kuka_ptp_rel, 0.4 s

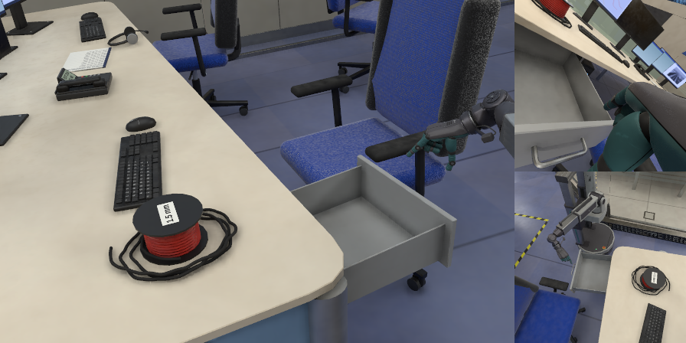R joints 107 93 180 51 -78 -77, -2 -710 772, 23 -15 -96, 79 -54 28, 64, tips 15 -10 122, 16 103 119, 6 36 87, -8 31 79, -18 32 70. Torso joints 405. Camera 774 372 1555, -21 -83 -52, -95 31 -9

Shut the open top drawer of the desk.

PTP_REL {A1 4.40, A2 -4.92, A3 41.6, A4 1.45, A5 -3.88, A6 -9.45}
GRIP(64.6)
